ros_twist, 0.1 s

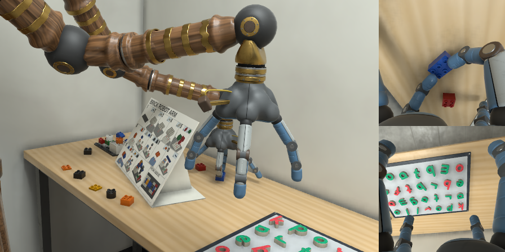R 630 26 269, 0 0 -100, 0 100 0, 195, tips 0 -110 179, 109 0 179, 0 109 179, -109 0 179. L 550 612 21, 0 0 -100, -6 -100 0, 34, tips 0 27 163, 141 0 161, 0 -26 163, -142 0 161. Base. Camera 635 -711 540, -16 96 -25, 98 17 5

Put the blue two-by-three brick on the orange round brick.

right_twist: {linear: {x: 0.000, y: 0.000, z: 0.000}, angular: {x: 0.00, y: 0.00, z: 0.00}}
right_gripper: {position: 0.195}
right_thumb: {thumb_x: 0.000, thumb_y: 0.000, thumb_z: 0.000}
right_index: {index_x: 0.000, index_y: 0.000, index_z: 0.000}
right_middle: {middle_x: 0.000, middle_y: 0.000, middle_z: 0.000}
right_ring: {ring_x: 0.000, ring_y: 0.000, ring_z: 0.000}
left_twist: {linear: {x: 0.004, y: 0.000, z: 0.013}, angular: {x: 0.00, y: 0.00, z: 0.00}}
left_gripper: {position: 0.031}
left_thumb: {thumb_x: 0.000, thumb_y: 0.000, thumb_z: 0.000}
left_index: {index_x: -0.015, index_y: 0.000, index_z: 0.008}
left_middle: {middle_x: 0.000, middle_y: 0.000, middle_z: 0.000}
left_ring: {ring_x: -0.015, ring_y: 0.000, ring_z: -0.009}
cmd_vel: {linear: {x: 0.000, y: 0.000}, angular: {z: 0.00}}
